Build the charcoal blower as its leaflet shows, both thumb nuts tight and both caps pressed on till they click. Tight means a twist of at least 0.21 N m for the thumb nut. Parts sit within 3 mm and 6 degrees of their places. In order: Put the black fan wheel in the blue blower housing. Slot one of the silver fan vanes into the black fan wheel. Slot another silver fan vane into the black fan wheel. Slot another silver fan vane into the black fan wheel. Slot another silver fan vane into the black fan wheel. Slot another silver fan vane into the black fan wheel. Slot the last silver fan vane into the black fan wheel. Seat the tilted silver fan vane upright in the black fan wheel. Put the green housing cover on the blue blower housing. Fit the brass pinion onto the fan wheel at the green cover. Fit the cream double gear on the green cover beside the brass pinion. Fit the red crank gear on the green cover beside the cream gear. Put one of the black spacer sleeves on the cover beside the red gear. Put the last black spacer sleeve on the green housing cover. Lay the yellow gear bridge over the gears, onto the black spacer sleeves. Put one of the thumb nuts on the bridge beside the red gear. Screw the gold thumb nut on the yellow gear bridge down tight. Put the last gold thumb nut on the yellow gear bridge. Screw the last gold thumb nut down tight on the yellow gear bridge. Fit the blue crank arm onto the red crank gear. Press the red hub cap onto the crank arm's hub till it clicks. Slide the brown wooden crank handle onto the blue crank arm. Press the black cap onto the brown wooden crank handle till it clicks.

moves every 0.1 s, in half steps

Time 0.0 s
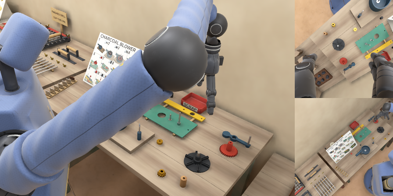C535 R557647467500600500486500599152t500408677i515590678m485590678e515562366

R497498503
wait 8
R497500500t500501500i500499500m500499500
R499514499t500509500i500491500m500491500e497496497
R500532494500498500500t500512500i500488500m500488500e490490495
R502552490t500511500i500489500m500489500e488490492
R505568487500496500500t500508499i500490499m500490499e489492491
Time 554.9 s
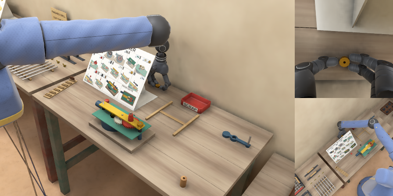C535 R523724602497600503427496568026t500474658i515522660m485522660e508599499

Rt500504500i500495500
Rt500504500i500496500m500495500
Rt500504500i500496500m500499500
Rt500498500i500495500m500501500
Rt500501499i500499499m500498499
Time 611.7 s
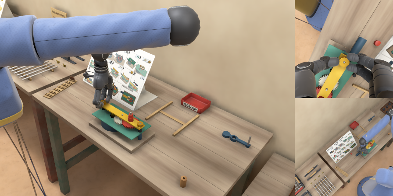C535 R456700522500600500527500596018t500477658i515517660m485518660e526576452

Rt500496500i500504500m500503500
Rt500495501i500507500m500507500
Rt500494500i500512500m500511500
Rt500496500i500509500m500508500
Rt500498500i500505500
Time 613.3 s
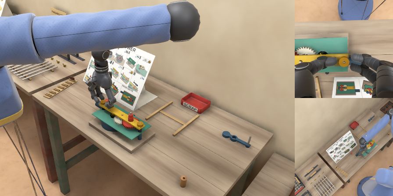C535 R456701522500600500425500566035t500471658i515528660m485528660e525573452

R499496501500402500500e499494499
R500496503500402500500e500492497
R497502500500402500500e499496499
R496498501501404499500e499494499
R496496501501404499500e499494496
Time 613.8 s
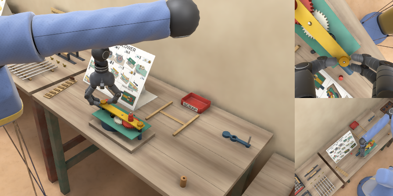C535 R456700523500600500402500482035t500471659i515528660m485528660e525571454

R497496503500404500500e500494497
R497498503500404500500e499494499
R496498501500402500500e499492499
R496500498499402499500e500494500
R497494500500402500500e499492499
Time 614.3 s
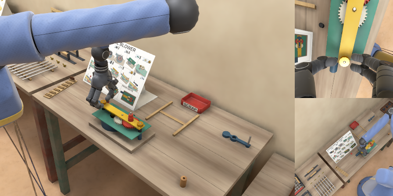C535 R456700523500600500452500412035t500471659i515528660m485528660e524568455

R496496501500402500500e500492497
R496498498500402500500e499494496
R497498500500402500500e499494496
R497496500500402500500e499492499
R497496500500402500500e500492497
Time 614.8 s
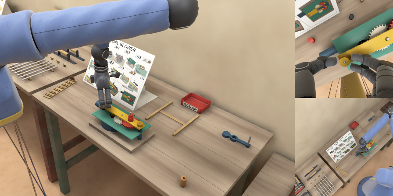C535 R456700523500600500530500405035t500471659i515528660m485528660e523565456

R497498500500404500500e500492497
R496500498500402500500e499494496
R496498498500402500500e499492496
R496498498500404500500e500494497
R499496501500402500500e500492497
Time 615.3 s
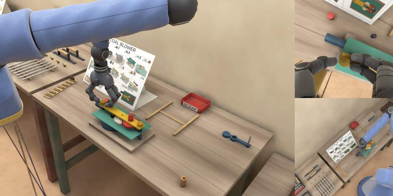C535 R455700522500600500596500472035t500471659i515528660m485528660e523562457

R499498501500402500500e500492497
R497498500500402500500e499494496
R496496498500404500500e499492496
R496498498500422500500e499494496
R497496500500458500500
